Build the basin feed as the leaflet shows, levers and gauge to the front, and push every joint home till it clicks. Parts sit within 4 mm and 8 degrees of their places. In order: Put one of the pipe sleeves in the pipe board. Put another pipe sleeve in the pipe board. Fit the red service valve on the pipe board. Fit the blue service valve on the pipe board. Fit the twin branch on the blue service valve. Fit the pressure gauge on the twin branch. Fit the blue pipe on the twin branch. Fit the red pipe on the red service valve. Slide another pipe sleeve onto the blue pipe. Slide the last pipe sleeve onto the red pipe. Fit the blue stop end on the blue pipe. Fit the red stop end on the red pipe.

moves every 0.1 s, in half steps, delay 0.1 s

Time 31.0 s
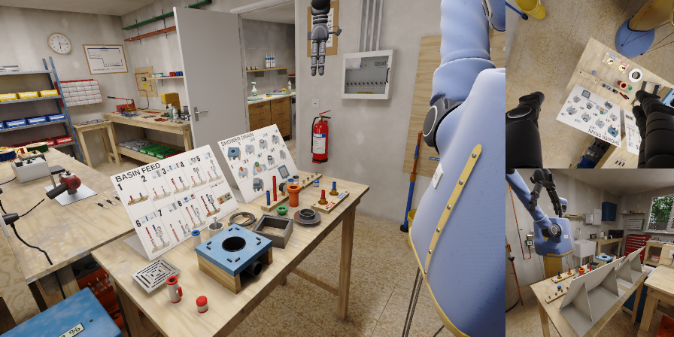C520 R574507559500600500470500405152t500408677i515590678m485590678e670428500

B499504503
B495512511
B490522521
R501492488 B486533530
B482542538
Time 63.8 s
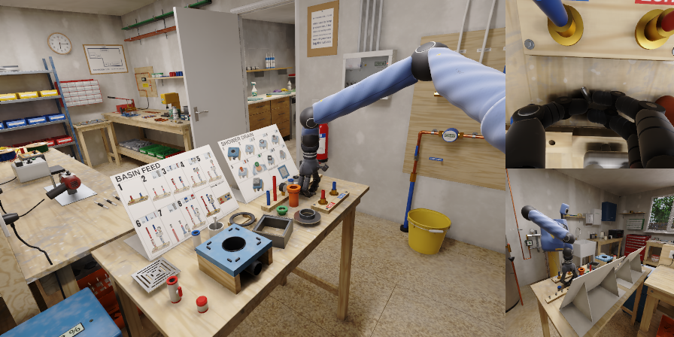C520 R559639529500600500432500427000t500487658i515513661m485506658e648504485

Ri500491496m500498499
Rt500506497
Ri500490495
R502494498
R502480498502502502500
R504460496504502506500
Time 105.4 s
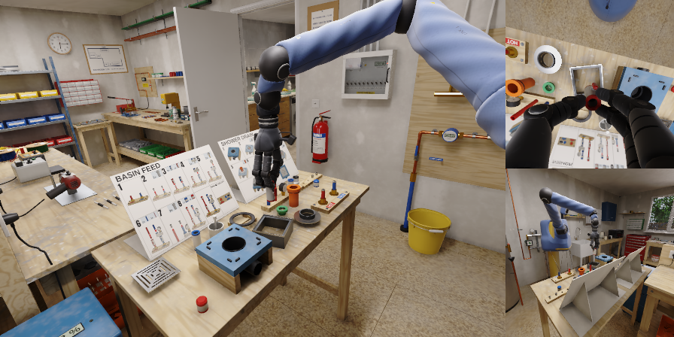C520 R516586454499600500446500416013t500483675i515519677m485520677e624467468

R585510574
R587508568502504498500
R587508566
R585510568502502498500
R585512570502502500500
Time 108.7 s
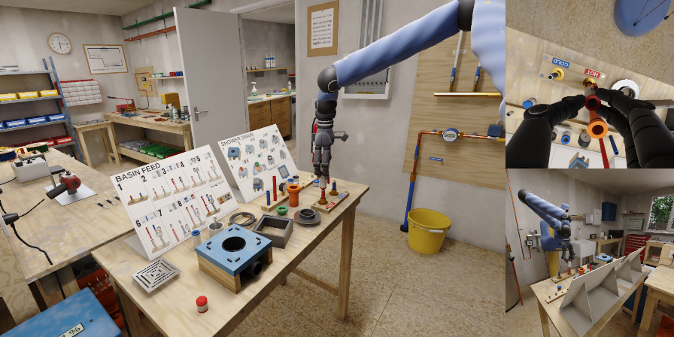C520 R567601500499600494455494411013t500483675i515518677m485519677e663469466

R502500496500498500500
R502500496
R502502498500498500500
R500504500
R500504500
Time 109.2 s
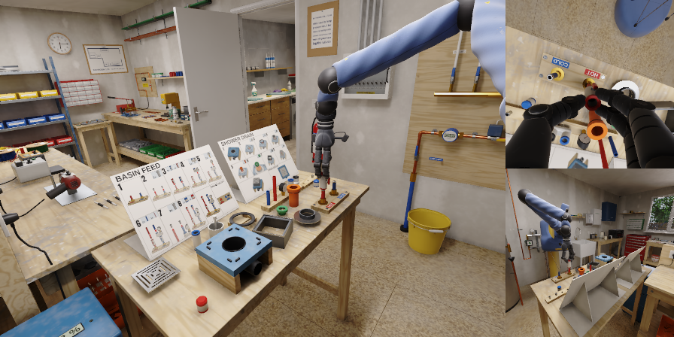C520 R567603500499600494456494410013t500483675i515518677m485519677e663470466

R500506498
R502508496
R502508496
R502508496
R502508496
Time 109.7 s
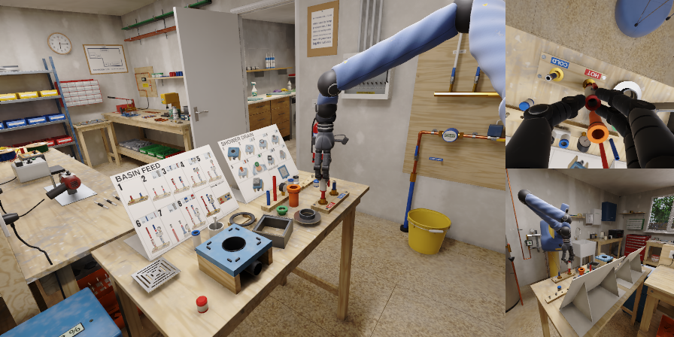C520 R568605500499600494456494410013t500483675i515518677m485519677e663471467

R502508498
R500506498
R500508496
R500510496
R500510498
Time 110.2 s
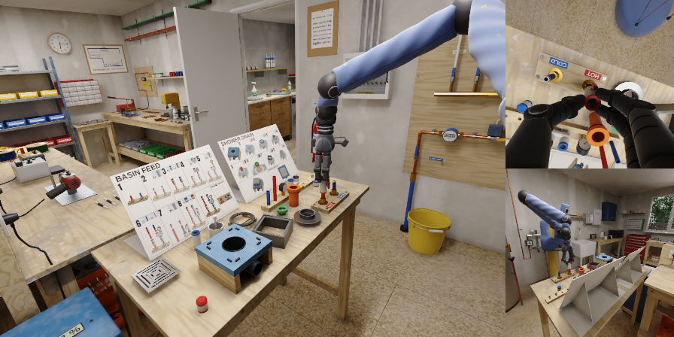C520 R568607500499600494456494410013t500483675i515518677m485519677e662472468

R500510498
R500514498
R500518498
R500520498
R498520496t500527486i500479492m500479492
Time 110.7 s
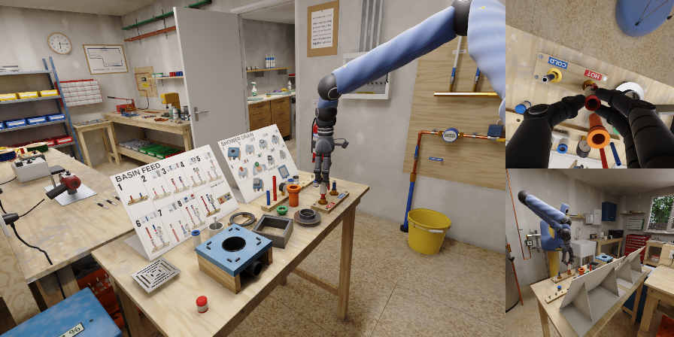C520 R568609500499600494456494410013t500483675i515518677m485519677e662473469

R498518496
R500522496
R500498498
hold
hold
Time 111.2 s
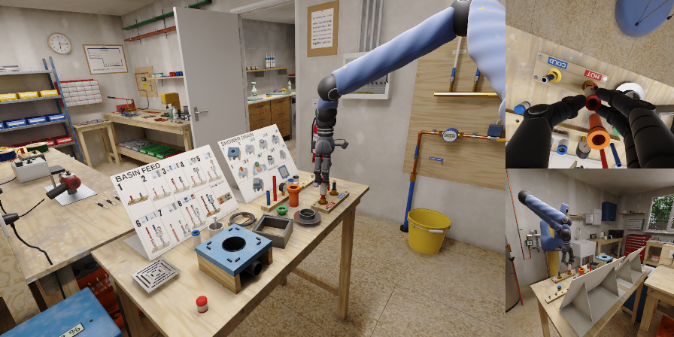C520 R568609500499600494456494410013t500484675i515519677m485520677e662473469

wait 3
R500498496t500517493i500487495m500486495
Rt500503499i500498499m500497499
R500498496t500499500i500501500m500501500
Rt500498500i500502500m500502500
Rt500497500i500503500m500504500
R500494498t500493500i500507500m500506500
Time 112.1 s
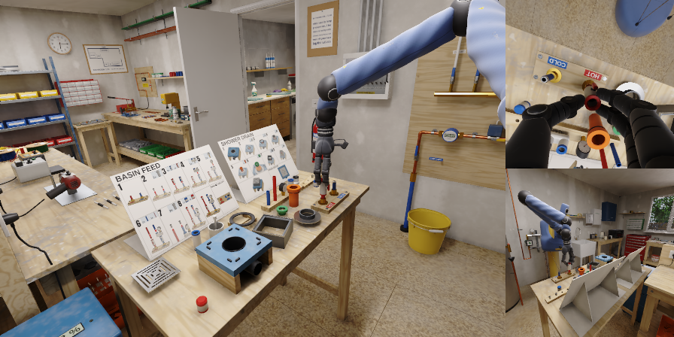C520 R568609500499600494456494410018t500481676i515520677m485522677e662473469

R500480498t500488500i500511500m500510500
R500466496t500489501i500510501m500506501
R490458490500494500500t500494501i500505501
R477458481500488500500
R453464470500482500500i500499500
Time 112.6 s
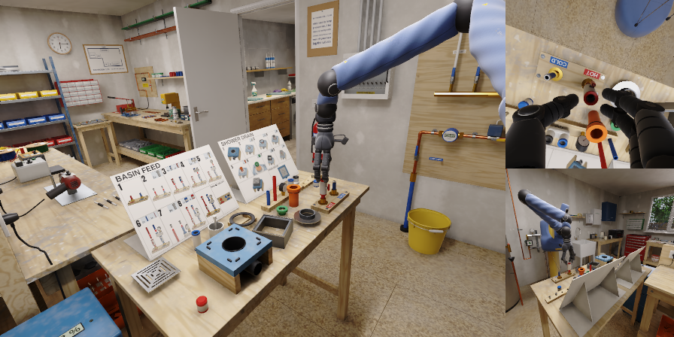C520 R566602499499600494459494409039t500469676i515531678m485530678e661469466

R432472461500476502500
R414484454502468502500
R404492454502462502500
R400496452502458502500
R402498452502456502500
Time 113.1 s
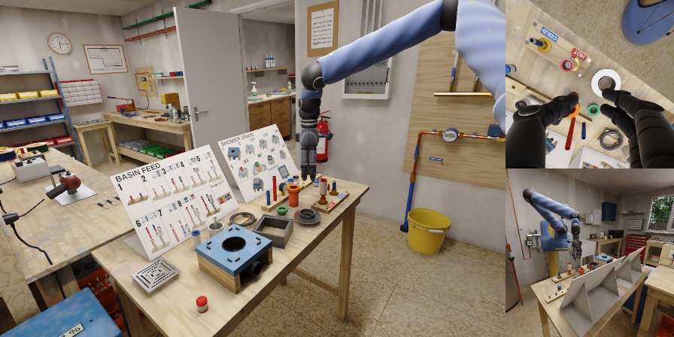C520 R545597488499600495486495401039t500469677i515530678m485530678e644469470

R402498454502454502500
R404496454500452504500
R408500452500450504500
R414502454502452504500e417526511
R418506456502454504500e420526509
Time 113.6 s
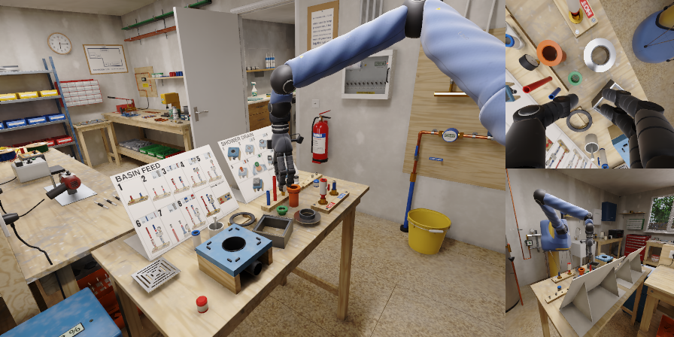C520 R519598476500600496530496405039t500469677i515530678m485530678e620472471

R422508463502456504500e420518499
R426510463502456502500e420520497
R424510461502458502500e426542507
R424508459502458502500e429558515
R430510461500460502500e430548507
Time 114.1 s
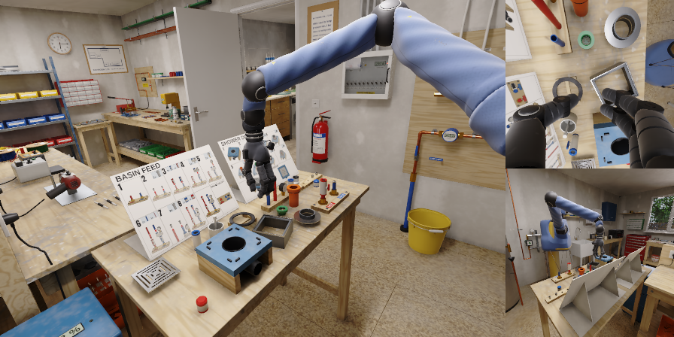C520 R497601466500600498566498425039t500469677i515530678m485530678e599479471

R434508461500460502500e430524491
R434506459502460504500
R430504457502462504500
R426506457502462502500
R420512457500462502500
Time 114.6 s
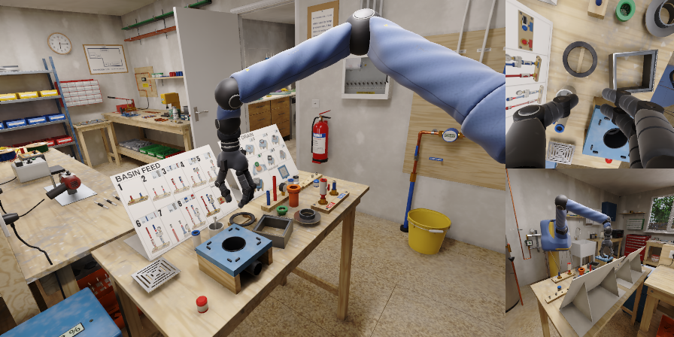C520 R477604455501600499589499454039t500469677i515530678m485530678e578478463

R416516454500460502500
R414520452500464502500
R412522452502468502500
R424520459502474504500
R439516467500482504500
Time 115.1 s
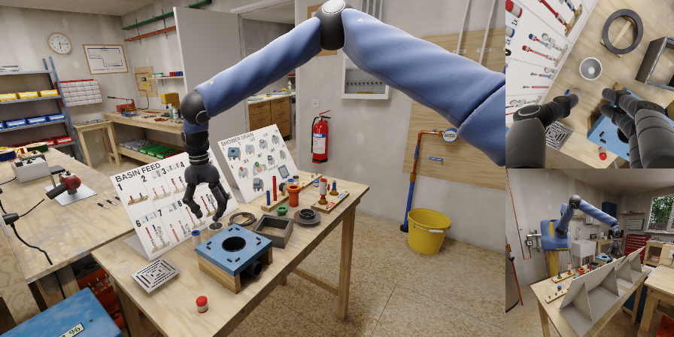C520 R454611443502600500599498486039t500469677i515530678m485530678e554476446

R465514478500490504500
R484512491
R496506498
hold
hold
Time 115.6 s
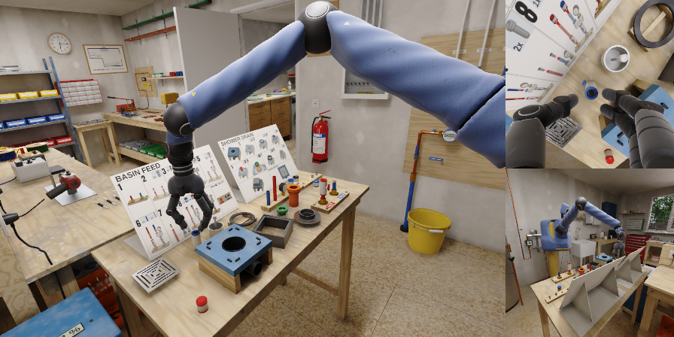C520 R446615440500600500600500492039t500469677i515530678m485530678e548478442

hold
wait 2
R504496498
hold
R504496498
hold
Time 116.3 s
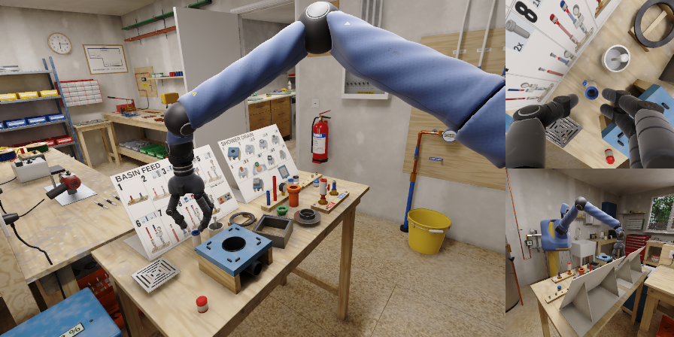C520 R446614440500600500600500492039t500469677i515530678m485530678e549478443

hold
R504508502
R506522504498500500500
R504530502
R502530500500498500500
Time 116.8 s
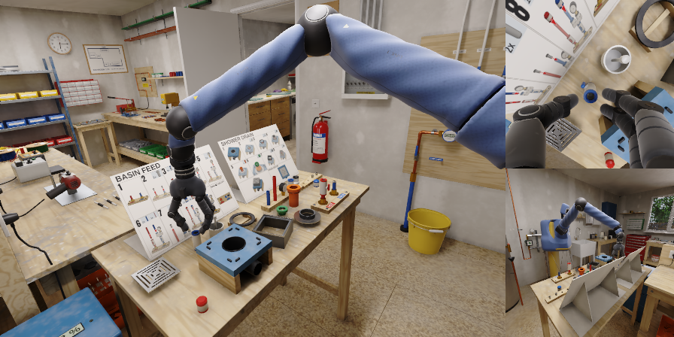C520 R447619440500600499600500492039t500469677i515530678m485530678e548481444

R502522498
R504514498
R504504498
hold
hold
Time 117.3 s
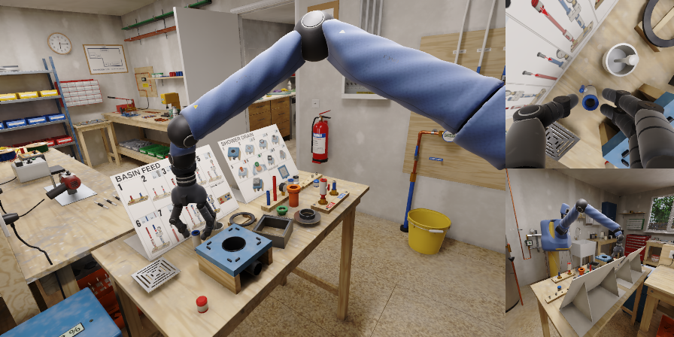C520 R447623441500600500600500493039t500469677i515530678m485530678e547482444

hold
R500498498t500505500i500495500m500494500
R500500498
Rt500505500i500495500m500494500
Rt500505500i500495500m500494500
Rt500505500i500495500m500494500
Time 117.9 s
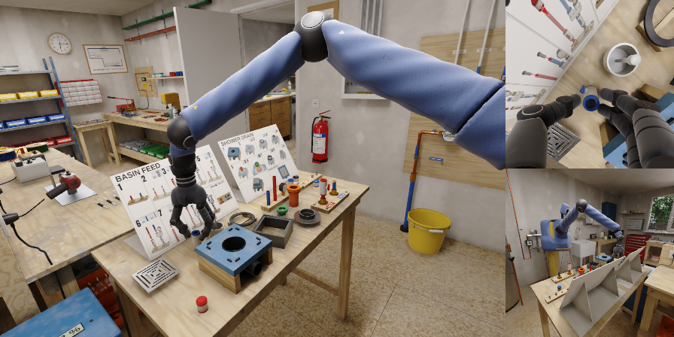C520 R447624440500600500600500493027t500475677i515525678m485523678e546483444

Rt500505500i500495500m500494500
Rt500505500i500495500m500494500
Rt500499500i500495500m500499499
R502496498t500499500i500495500
Rt500507497i500496498m500493497
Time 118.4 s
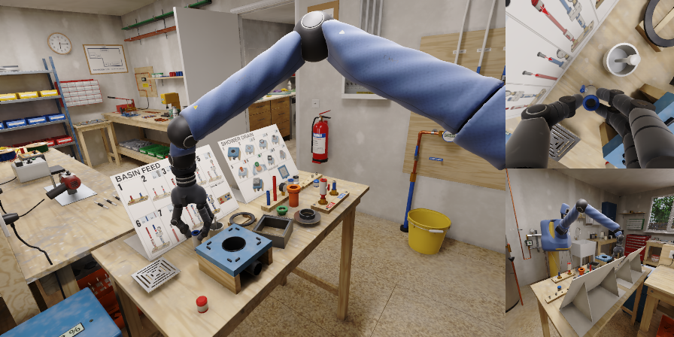C520 R447624440500600500600500493020t500476677i515519678m485520678e546483444

Rt500520492i500490495m500485495
Rt500522491i500489495m500484495
Rt500521492i500487495m500484495
Rt500521491i500485494m500482493
R502492498500502500500
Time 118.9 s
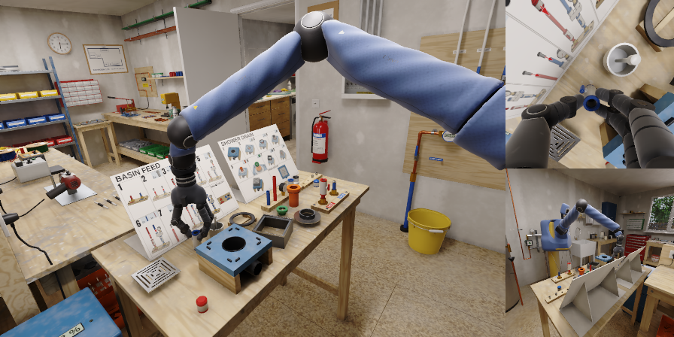C520 R447624440500600500600500493016t500480676i515518677m485519678e546483444

R504476500500504500500
R504458500500508500500m500481493
R508436502500514500500e516488505
R516422505500520500500
R526418509500526500500t500522491i500484494
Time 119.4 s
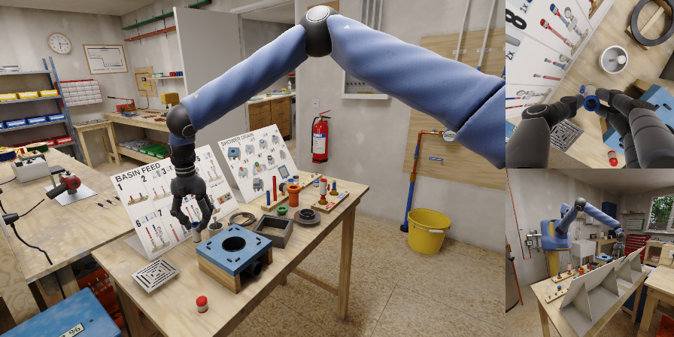C520 R448612441500600499598500483015t500480676i515518677m485519678e552478445

R537422514500528498500t500524489i500481493m500478491
R547426522500532498500t500527487i500479491m500476490
R557426528500538498500t500528486i500478491m500475489
R569428535500544498500
R578430541500548498500
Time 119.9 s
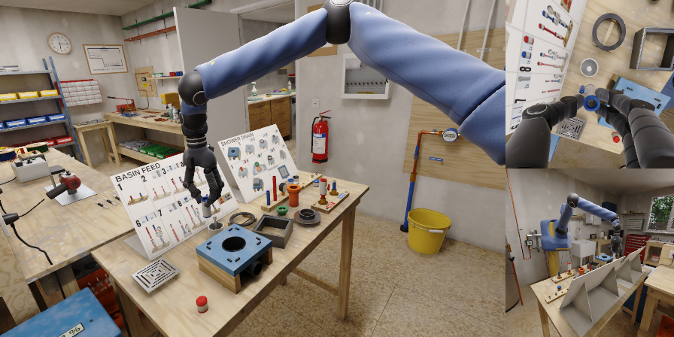C520 R461592448499600499588500452015t500481676i515518677m485518678e569472454

R586440544502552498500
R590454546502554498500e578518551
R588464546500552498500
R586470546500552496500
R582476546500552496500e565506527
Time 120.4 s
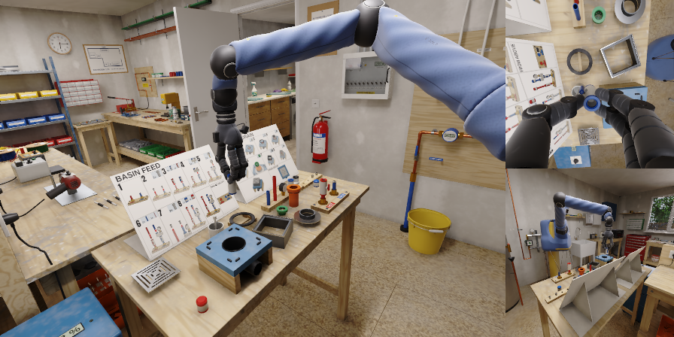C520 R483581461498600499555500417014t500481675i515518677m485518678e594476468

R580482541500552496500e564478507
R582484544500552496500e565454489
R586480544502554498500e567442477
R590480546502558498500e571448479
R590484548500558498500e571468489
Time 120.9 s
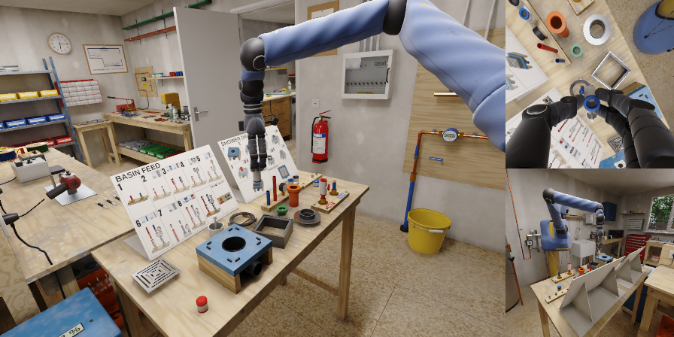C520 R505577473499600500508500400014t500481675i515518677m485518678e615465466

R590490550500558498500e566476491
R592494552500558498500e570490499
R594494552500558500500e576506507
R594498552500558500500
R594500552500558498500
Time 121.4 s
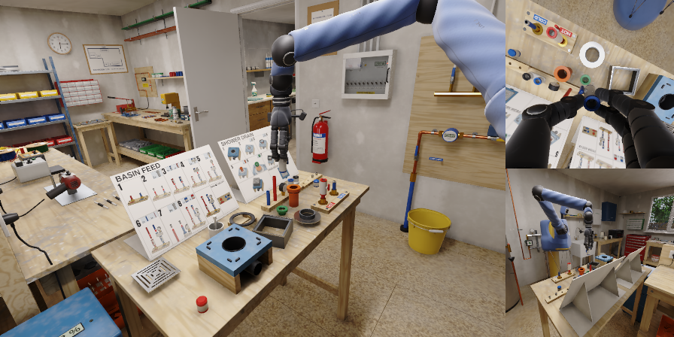C520 R530576487499600499455499411014t500481675i515518677m485518678e638464466

R594500552500558498500
R596504552502558498500
R598512554502556498500
R598518552500554498500
R598520548500552498500
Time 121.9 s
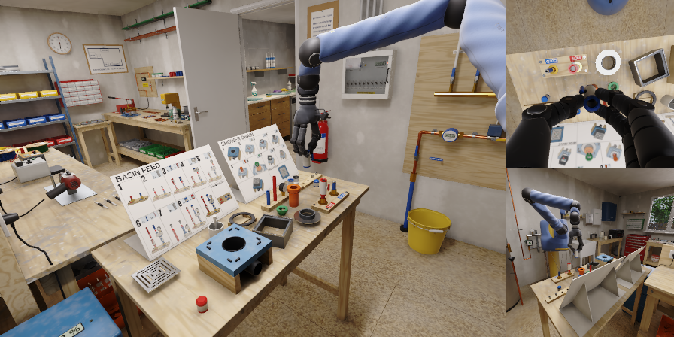C520 R555579502499600500416499446014t500481675i515518677m485518678e659468466

R598522546502550498500
R594526546502546498500
R586534544500542498500
R571544535500534498500
R555552528502528500500
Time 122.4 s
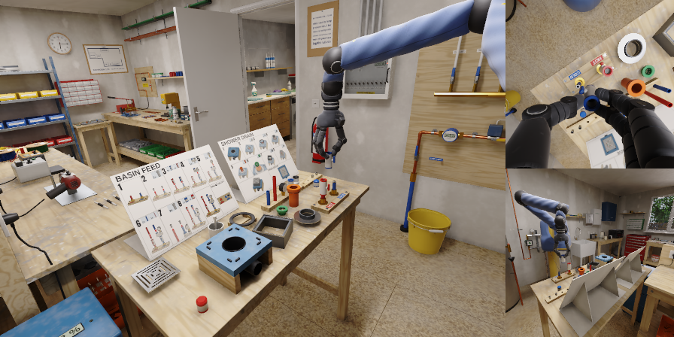C520 R579589514500600499401499485014t500481675i515518677m485518678e674473465

R537554524502522500500
R525550515500516498500
R512542507500508498500
R504528498
R500512496502500500500t500526488m500477490
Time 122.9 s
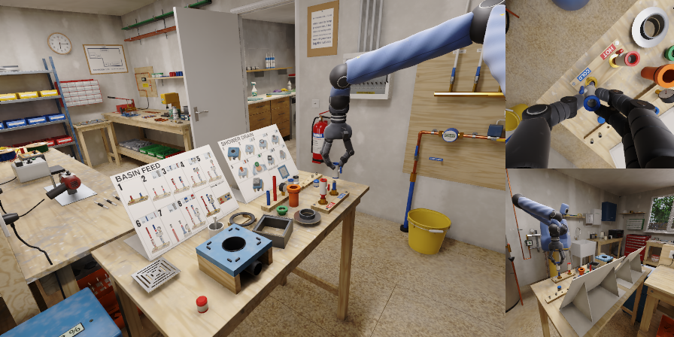C520 R585602518500600499400500497014t500481675i515518677m485518678e677479468

Rt500523490i500481492m500479492
Rt500518492i500484493m500483493
hold
Rt500519492
hold
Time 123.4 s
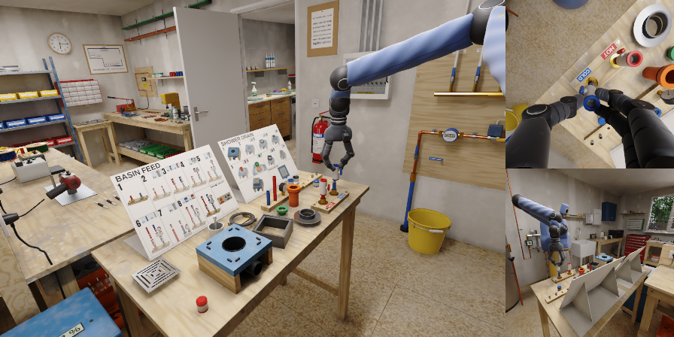C520 R585602518500600500400500497014t500481676i515518677m485517678e677479468

R498498498
hold
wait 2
R498496496502502500500
R498496494504508502500
R498496492504514504500
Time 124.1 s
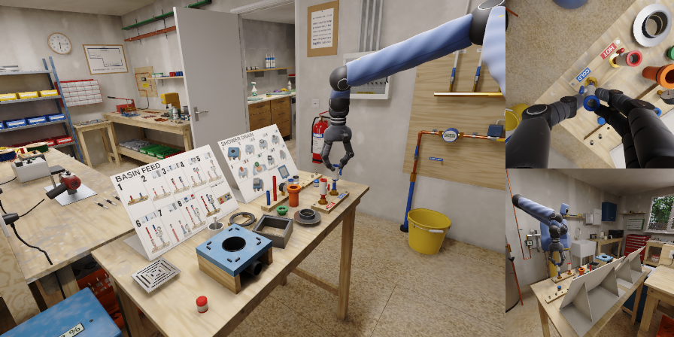C520 R585602518500600501400500498014t500481676i515518677m485517678e678480468

R498498492506516504500
R498500494504512502500
R498502496502506500500
R498504496
R500504496
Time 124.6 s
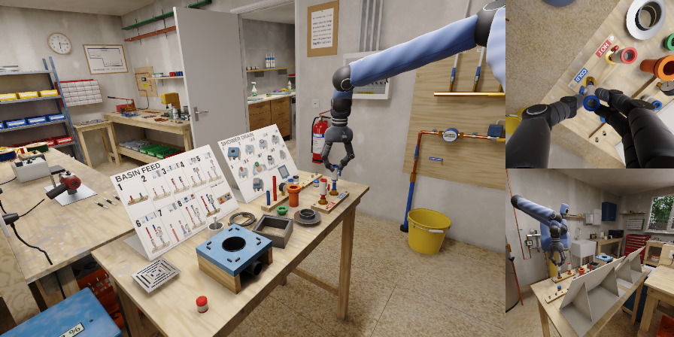C520 R584603517498600504400498508014t500481676i515518677m485517678e680481468

R500504496
R500506496
R500508498
R500508498
R500508498
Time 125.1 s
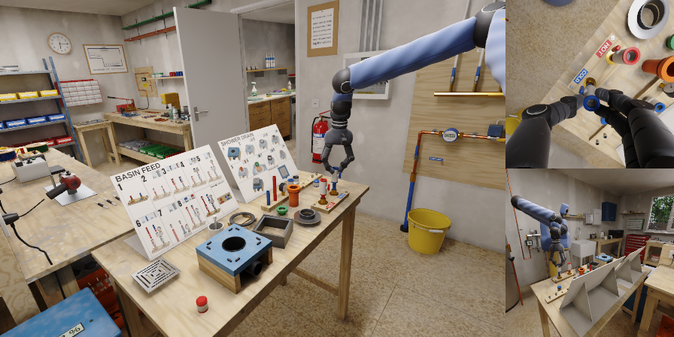C520 R584606517498600504400498508014t500481676i515518677m485517678e680482468

R500508496
R500508498
R500508498t500521491i500483493m500482493
R500510498t500524490i500481492m500480492
R500512498t500526488i500479491m500478491
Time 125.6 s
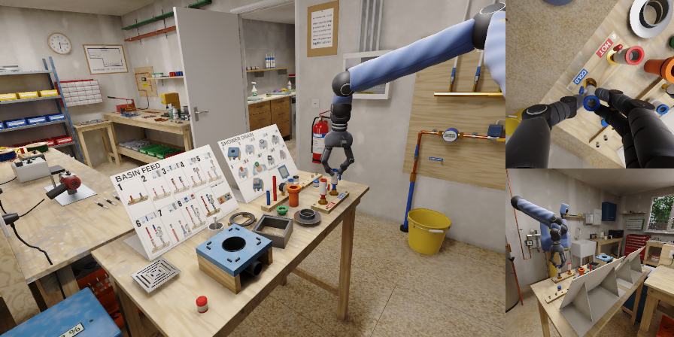C520 R584608517498600504400498508014t500481676i515518677m485517678e679483469

R500512496t500528487i500478490m500477490
R500514496
R498516496
R498518496
R498520498t500528486i500479492
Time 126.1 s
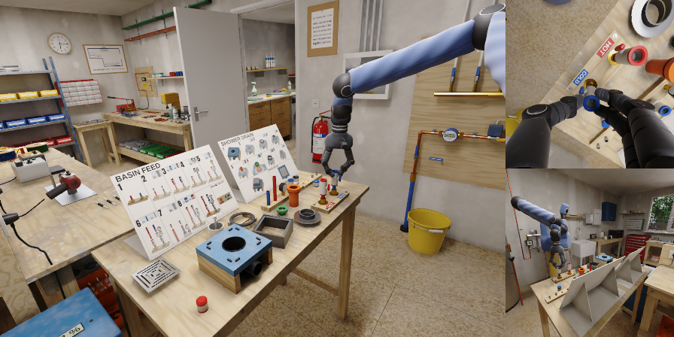C520 R584609517498600505400497508014t500481676i515517677m485517677e679484469

R498520498
R498522498
R498498498500500500500
hold
hold
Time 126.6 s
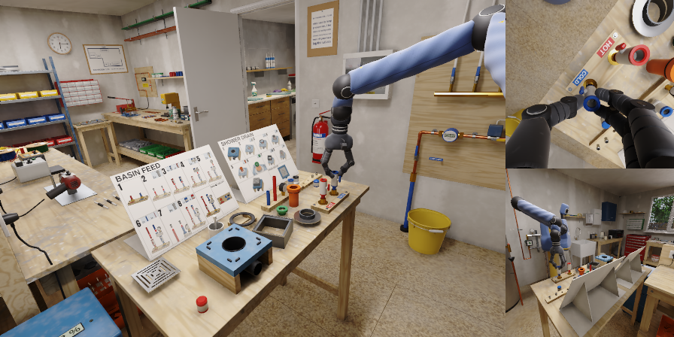C520 R584610517498600505400497509013t500481675i515518677m485517678e679484469

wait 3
R500498496t500521491i500484494m500482493
Rt500507497i500494498m500494498
Rt500499500i500501500m500501500
R500498496t500498500i500502500m500502500
Rt500497500i500503500m500503500
R500496496t500496500i500504500m500504500
R500482496t500489501i500510500m500512500
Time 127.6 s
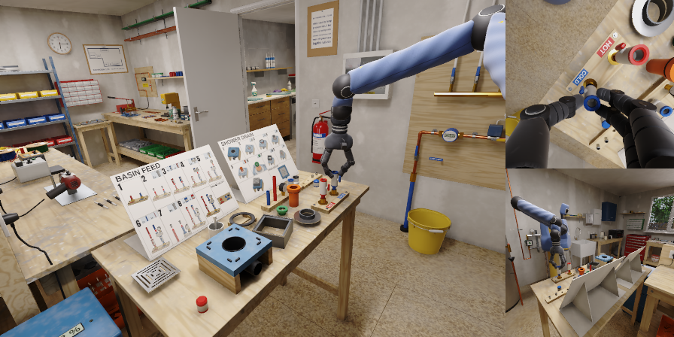C520 R584610517498600505400497508020t500478675i515521678m485520678e680484469

R500464496500496500500t500489501i500510500m500513500
R494448498500480500500t500493501i500507501m500510500
R486442503500460498500t500498500i500502500m500503500
R472454509500450496500m500499500
R461470514500446496500m500498500
